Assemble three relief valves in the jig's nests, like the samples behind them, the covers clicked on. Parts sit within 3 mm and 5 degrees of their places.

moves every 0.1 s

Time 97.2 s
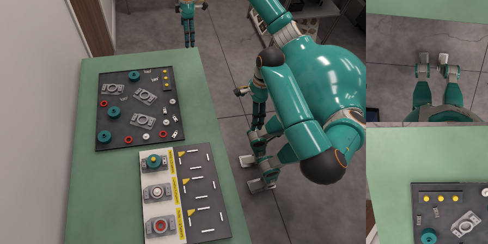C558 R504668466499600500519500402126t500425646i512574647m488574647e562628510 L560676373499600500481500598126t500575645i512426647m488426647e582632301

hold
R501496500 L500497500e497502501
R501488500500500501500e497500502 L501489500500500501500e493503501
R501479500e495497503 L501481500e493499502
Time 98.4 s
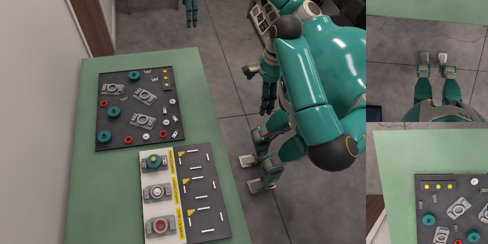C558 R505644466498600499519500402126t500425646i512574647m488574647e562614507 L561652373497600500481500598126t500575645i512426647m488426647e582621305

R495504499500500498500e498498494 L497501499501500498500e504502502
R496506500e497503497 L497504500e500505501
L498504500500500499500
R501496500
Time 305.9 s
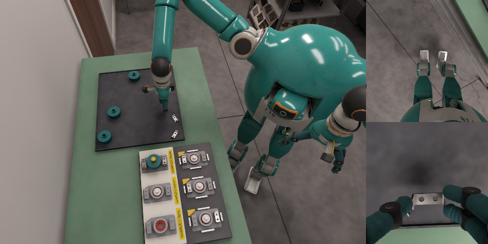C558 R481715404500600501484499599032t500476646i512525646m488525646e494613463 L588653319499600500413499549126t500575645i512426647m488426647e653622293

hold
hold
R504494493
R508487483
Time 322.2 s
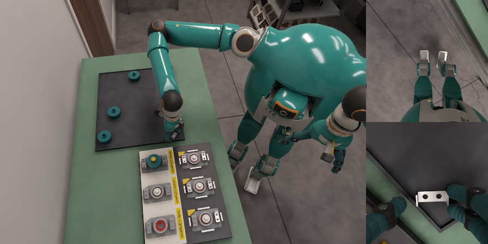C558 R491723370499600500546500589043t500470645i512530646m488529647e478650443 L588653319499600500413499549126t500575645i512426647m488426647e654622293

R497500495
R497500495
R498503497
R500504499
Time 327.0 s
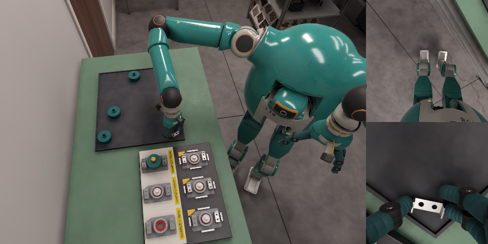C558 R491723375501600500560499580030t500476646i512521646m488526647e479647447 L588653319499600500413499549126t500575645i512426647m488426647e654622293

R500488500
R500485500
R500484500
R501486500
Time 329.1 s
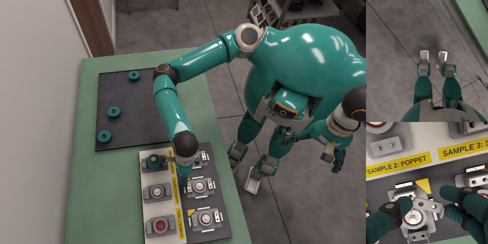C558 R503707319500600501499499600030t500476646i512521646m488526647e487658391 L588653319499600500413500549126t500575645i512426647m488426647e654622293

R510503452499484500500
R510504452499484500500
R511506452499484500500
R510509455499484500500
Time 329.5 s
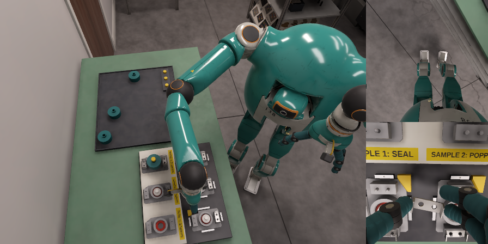C558 R508708298500600501474499597030t500476646i512521646m488526647e500657372 L588653319499600500413500549126t500575645i512426647m488426647e654622293

R508511460499485500500
R506511471499488500500
R504511482499492501500
R501507491499496501500
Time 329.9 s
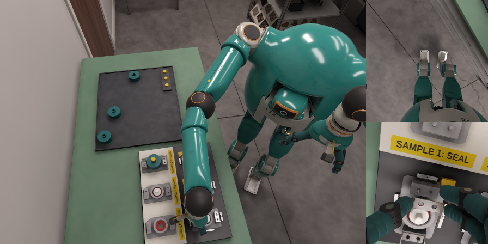C558 R511713285500600501457499590030t500476646i512521646m488526647e516655359 L588653319499600500413499549126t500575645i512426647m488426647e654622293

hold
hold
hold
R496502499
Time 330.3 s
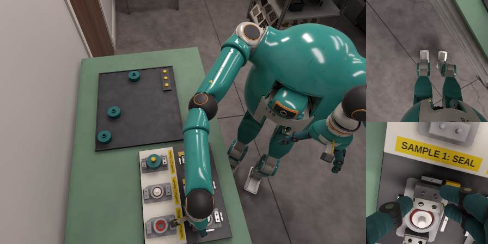C558 R511714284499600500456500590030t500476646i512521646m488526647e516655359 L588653319499600500413499549126t500575645i512426647m488426647e654622293

R493504499
R495505499500501499500
R498505500
R500505500
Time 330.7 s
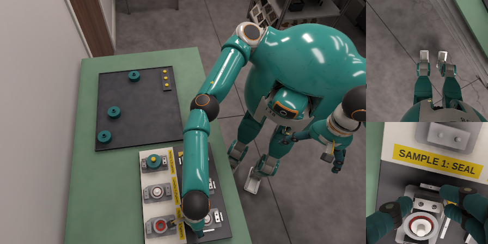C558 R509716284500600500456500590030t500476646i512521646m488526647e518655358 L588653319499600500413499549126t500575645i512426647m488426647e654622293

R500505500
R500505500
R500504500
hold
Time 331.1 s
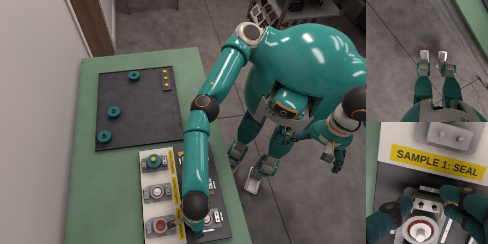C558 R509718284500600500456500590030t500476646i512521646m488526647e518656358 L588653319499600500413499549126t500575645i512426647m488426647e654622293

hold
R500501500
R500502500t500501500m500499500
Rt500499500i500501500m500501500
R500499500t500498500i500503500m500502500
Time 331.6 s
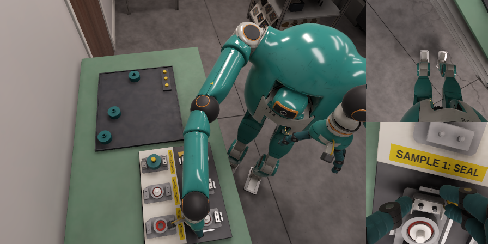C558 R509718284500600500456500590031t500476646i512521646m488526647e518657358 L588653319499600500413499549126t500575645i512426647m488426647e654622293

R500493500t500496500i500504500m500504500
R499487501t500495500i500505500m500505500
R495484511t500488500i500513500m500511500
R490485524t500486500i500515500m500512500
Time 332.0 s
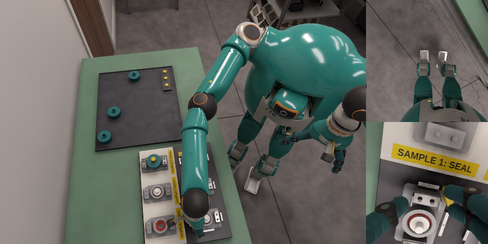C558 R509713286500600500456500590043t500470646i512527646m488531647e514655360 L588653319499600500413499549126t500575645i512426647m488426647e654622293

R484489537m500509500
R481491546500501500500
R480493549
R480494549500501500500
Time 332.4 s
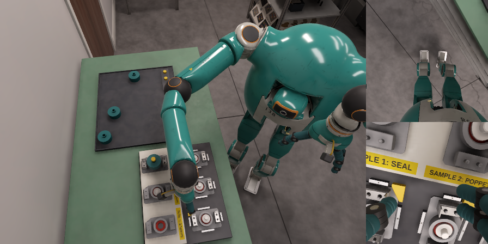C558 R501709304500600499457500590063t500459646i512539646m488540647e494656379 L588653319499600500413499549126t500575645i512426647m488426647e654622293

R481496549
R480497548501501499500
R480497549501501499500
R480497549
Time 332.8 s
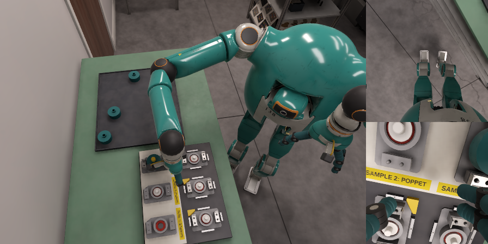C558 R492707326500600499458501591064t500459646i512539646m488540647e482656400 L588653319499600500413499549126t500575645i512426647m488426647e654622293

R481498549501501500500
R481499549
R480499548500501499500
R480499548500501499500
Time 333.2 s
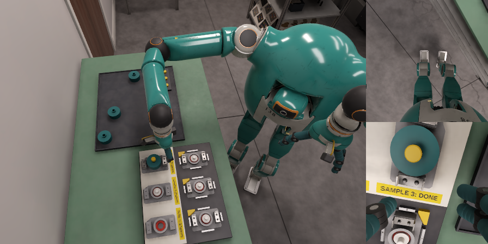C558 R483707348500600499460501592064t500459646i512539646m488540647e477651423 L588653319499600500413499549126t500575645i512426647m488426647e654622293

R481499549501501500500
R481499549501501500500
R480500548
R480500548500501500500
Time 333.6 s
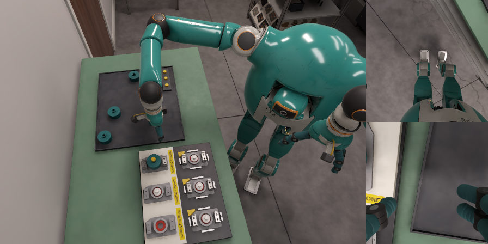C558 R474706369500600500461500592064t500459646i512539646m488540647e479641444 L588653319499600500413499549126t500575645i512426647m488426647e654622293

R481501549
R481501549500501499500
R481501549
R481501548500501500500
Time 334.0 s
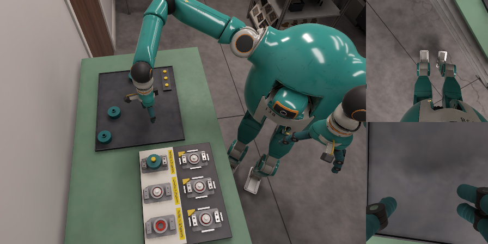C558 R465707391500600499463501593064t500459646i512539646m488540647e487625459 L588653319499600500413499549126t500575645i512426647m488426647e654622293

R481501548500501500500
R481502549
R481503548501501500500
R480503548501502500500
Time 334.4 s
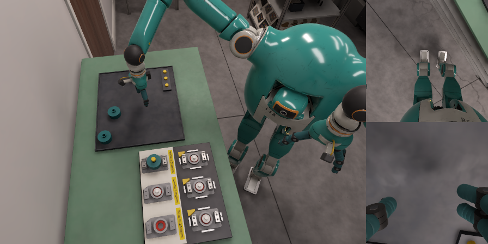C558 R456708413500600500464500593064t500459646i512539646m488540647e496612465 L588653319499600500413499549126t500575645i512426647m488426647e654622293

R481504548
R481504548500501499500
R481505548
R481506548500501500500
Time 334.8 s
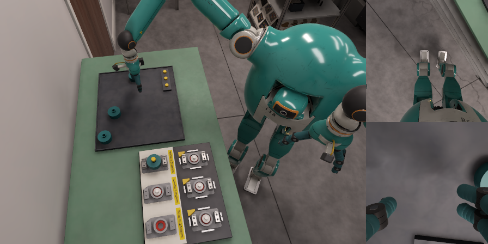C558 R448710434501600500466500594064t500459646i512539646m488540647e499608467 L588653319499600500413499549126t500575645i512426647m488426647e654622293

R482508545
R484510540
R488511529500501500500
R492509519
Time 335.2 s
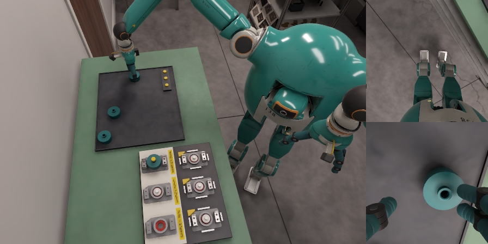C558 R440714452500600500467500595064t500459646i512539646m488540647e498611468 L588653319499600500413499549126t500575645i512426647m488426647e654622293

R496505510
hold
hold
hold
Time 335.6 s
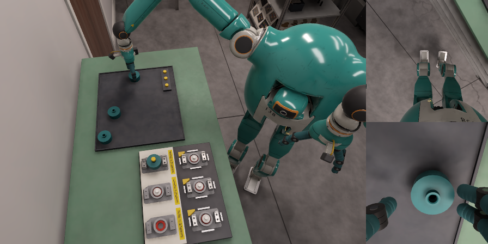C558 R439715454500600500468500595064t500459646i512539646m488540647e498612468 L588653319499600500413499549126t500575645i512426647m488426647e654622293

R501503503
R501506506
R501512504
R500517501
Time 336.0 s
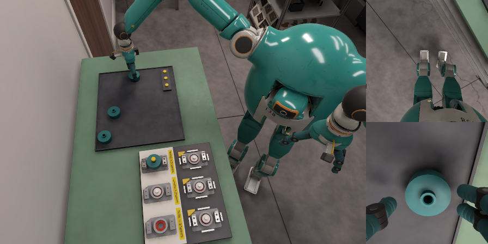C558 R440718456500600500468500595064t500459646i512539646m488540647e497613468 L588653319499600500413499549126t500575645i512426647m488426647e654622293

R500515500
R499508500
R500502500
hold
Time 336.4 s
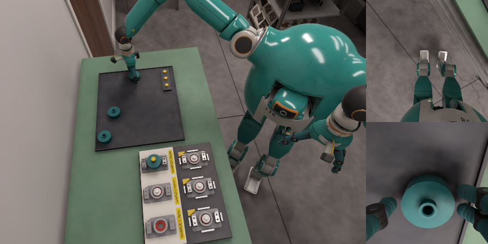C558 R440722456500600500468500595064t500459646i512539646m488540647e495615467 L588653319499600500413499549126t500575645i512426647m488426647e654622293

hold
hold
Rt500508500i500492501m500492500
Rt500512500i500488501m500488500
Rt500512500i500488500m500488500
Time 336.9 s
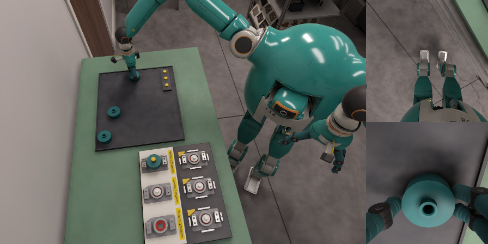C558 R440722456500600500468500595049t500466646i512532647m488533647e495615467 L588653319499600500413499549126t500575645i512426647m488426647e654622293

Rt500508500m500492500
Rt500511497i500493498m500492498
Rt500522492i500484495m500484495
Rt500531488i500477493m500477493
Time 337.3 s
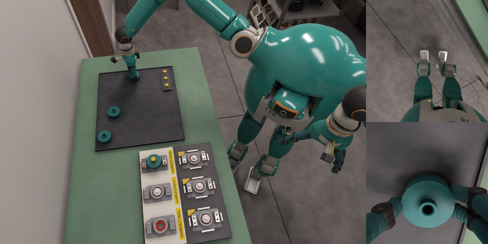C558 R440722456500600500468500595046t500468645i512531647m488532647e495615467 L588653319499600500413499549126t500575645i512426647m488426647e654622293

Rm500477493
Rt500530489i500475493m500474493
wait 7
R500498501
R500494501
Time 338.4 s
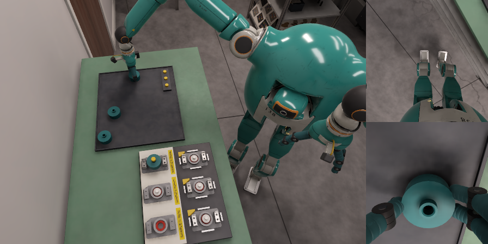C558 R440721456500600500468500595045t500469645i512530647m488532647e496614467 L588653319499600500413499549126t500575645i512426647m488426647e654622293

R500490500
R500486500
R500484500
R500484500
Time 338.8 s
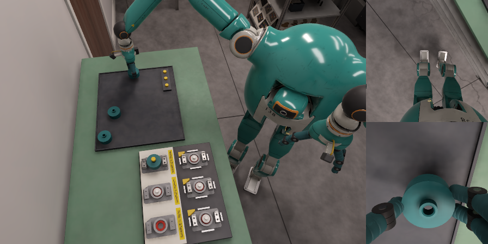C558 R440715456500600500468500595045t500469645i512530647m488532647e498612468 L588653319499600500413499549126t500575645i512426647m488426647e654622293

R500488500e506496504
R500494499
R500499500
hold
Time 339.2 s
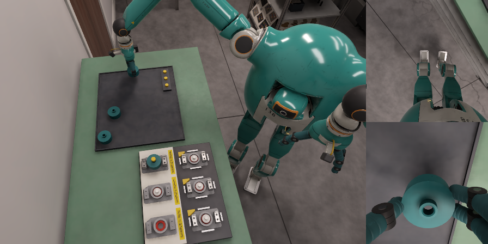C558 R440713456500600500468500595045t500469645i512530647m488532647e499611469 L588653319499600500413499549126t500575645i512426647m488426647e653622293

hold
R505493492
R510486482
R516485470
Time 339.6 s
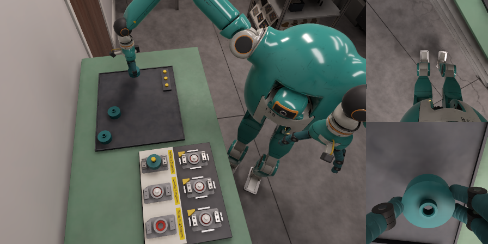C558 R443709450500600500468500595045t500469645i512530647m488532647e501608469 L588653319499600500413499549126t500575645i512426647m488426647e654622293

R521487460500499500500
R524489455
R525491454501499500500
R525493454
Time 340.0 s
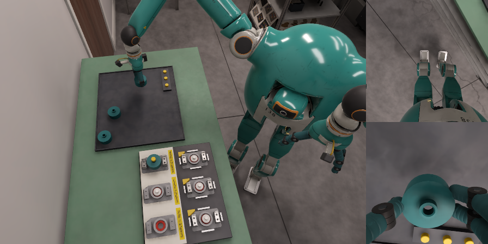C558 R454704430500600501466499594045t500469645i512530647m488532647e503604467 L588653319499600500413500549126t500575645i512426647m488426647e653622293

R524495453500499500500
R524496453
R525497453500499500500
R525497454
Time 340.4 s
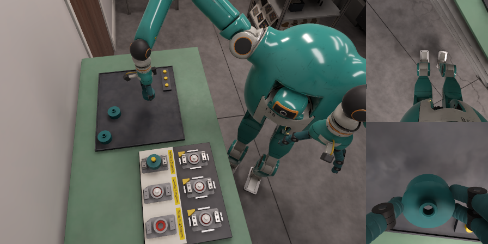C558 R465703409500600501465499594045t500469645i512530647m488532647e500605464 L588653319499600500413500549126t500575645i512426647m488426647e653622293

R525498453499499500500
R524498453
R524499453500499500500
R524500453
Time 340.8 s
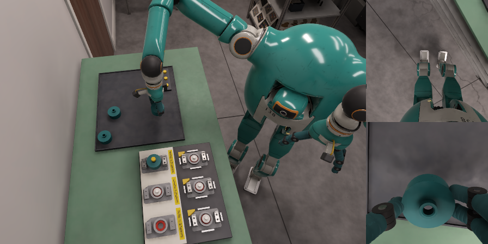C558 R476702389500600501463499593045t500469645i512530647m488532647e490619460 L588653319499600500413499549126t500575645i512426647m488426647e653622293

R524500452e470559475
R524500453499499501500e476555463
R525501452e481550454
R525501452e487542449
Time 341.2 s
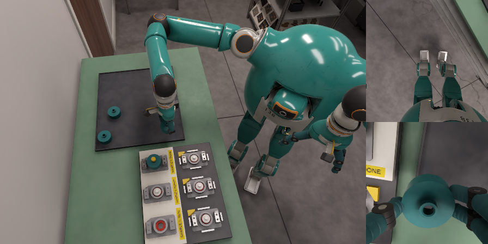C558 R487702367499600500462500593045t500469645i512530647m488532647e478644444 L588653319499600500413499549126t500575645i512426647m488426647e653622293

R525503453500499500500e493533446
R525504453
R525504453500499500500
R526504453e507511447
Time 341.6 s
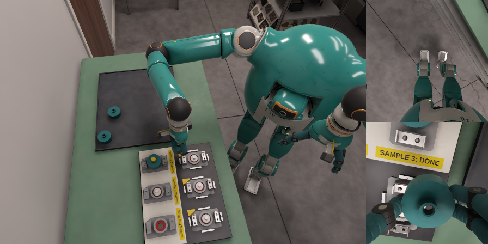C558 R499704346500600501461499592045t500469645i512530647m488532647e478657420 L588653319499600500413500549126t500575645i512426647m488426647e653622293

R526505453499499500500e510503450
R525506453499499500500e513504451
R524509454
R523511457500499500500
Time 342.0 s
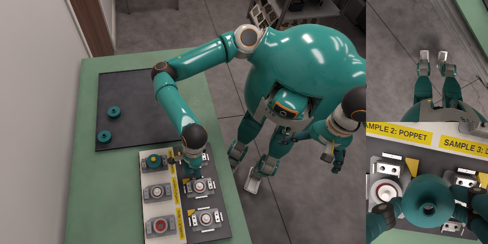C558 R510707326500600501460499592045t500469645i512530647m488532647e484660397 L588653319499600500413500549126t500575645i512426647m488426647e653622293

R521512461
R515513472499499500500
R509512483
R504507492
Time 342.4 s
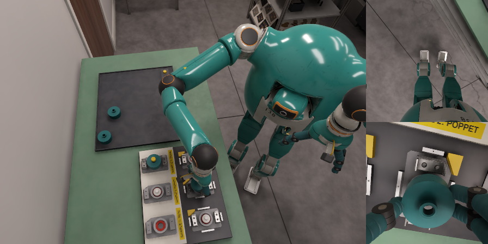C558 R516713315500600501458499591045t500469645i512530647m488532647e491663385 L588653319499600500413499549126t500575645i512426647m488426647e653622293

hold
R500500500
hold
hold
R502503500
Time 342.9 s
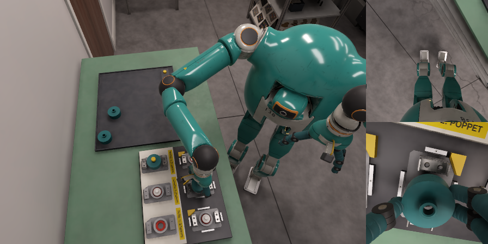C558 R516713315499600500459500591045t500469645i512530647m488532647e491663384 L588653319499600500413499549126t500575645i512426647m488426647e653622293

R504505501
R503507501
R501508500
R500507500
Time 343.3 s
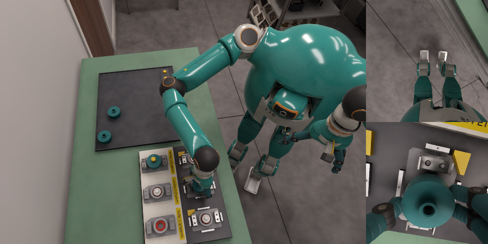C558 R517716315500600500459500591045t500469645i512530647m488532647e491665385 L588653319499600500413499549126t500575645i512426647m488426647e653622293

R500505500
R500505500
R500505500
R500503500
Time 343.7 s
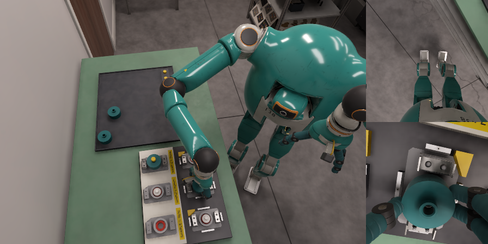C558 R517717315500600500459500591045t500469645i512530647m488532647e491665385 L588653319499600500413499549126t500575645i512426647m488426647e653622293

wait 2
R500505500
R500508500
R500510500
R500512500500500499500
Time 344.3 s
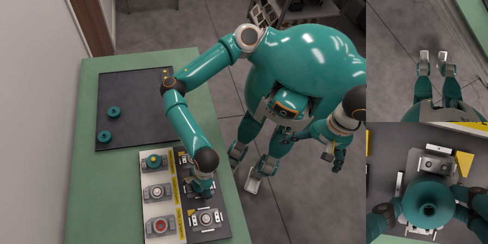C558 R517718315500600500459500591045t500469645i512531646m488532647e491666385 L588653319499600500413499549126t500575645i512426647m488426647e653622293

R500514500
R500514501
hold
R500513501
R500510501
R500506501
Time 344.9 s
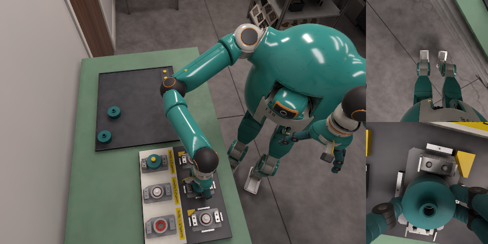C558 R517718315500600500458500591045t500469645i512531646m488532646e491666385 L588653319499600500413499549126t500575645i512426647m488426647e653623293

R500502501
R500499501
R500499500
hold
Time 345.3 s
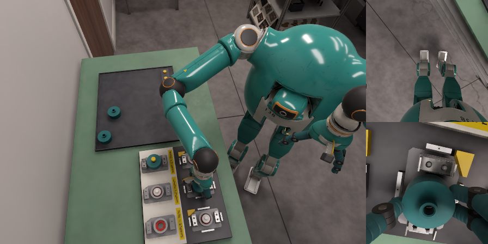C558 R517718315500600500459500591045t500469645i512531647m488532647e491666385 L588653319499600500413499549126t500575645i512426647m488426647e653622293

hold
hold
R500504500
R500509500
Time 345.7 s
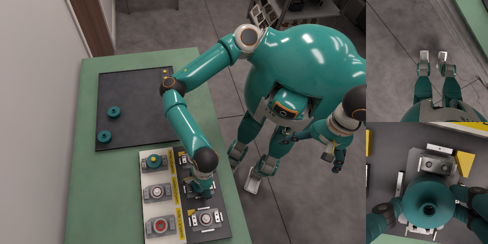C558 R517718315500600499458501591045t500469645i512531647m488532647e491666385 L588653319499600499413499549126t500575645i512426647m488426647e653622293

R500512501
R500515501
R500516501
R500517501
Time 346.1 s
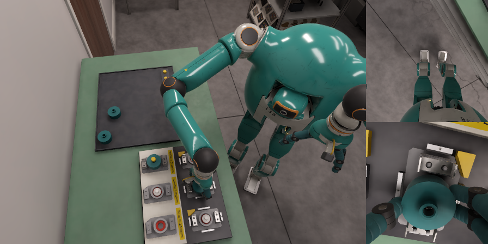C558 R517718315500600499459501591045t500469645i512530646m488532646e492666385 L588653319499600500413499549126t500575645i512426647m488426647e653622293

R500517501
hold
R500512501
R500506501
R500502501
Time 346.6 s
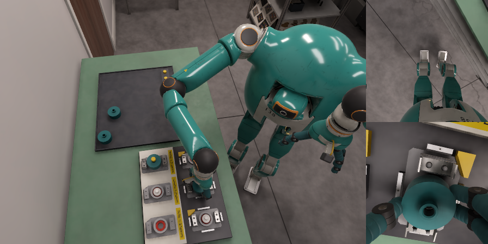C558 R517718315500600500458500591045t500469645i512531646m488532646e491666385 L588653319499600500413499549126t500575645i512426647m488426647e653623293

R500498501500500500500
R500498501
hold
hold
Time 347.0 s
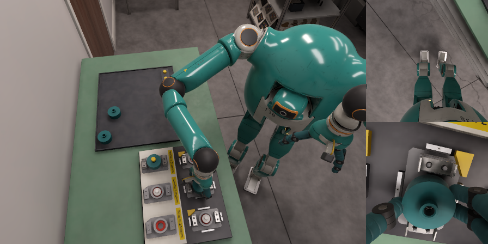C558 R517717315500600500458500591045t500469645i512531647m488532647e491665385 L588653319499600499413499549126t500575645i512426647m488426647e653622293

hold
R500501500t500524492i500480495m500479495
R500503500t500509498i500492499m500492499
Rt500499500i500501500m500501500
Rt500498500i500502500m500502500
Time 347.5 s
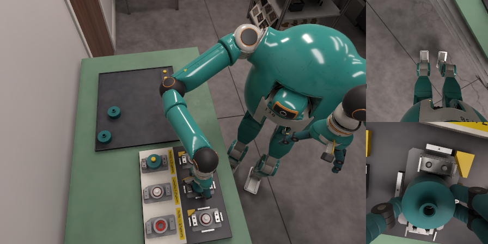C558 R517718315500600500458500591048t500467645i512532647m488533647e491665385 L588653319499600499413499549126t500575645i512426647m488426647e653622293

R501501500t500498500i500503500m500503500
Rt500497500i500504500m500504500
Rt500492500i500508500m500507500
R500499500m500505500
R500494500i500504500
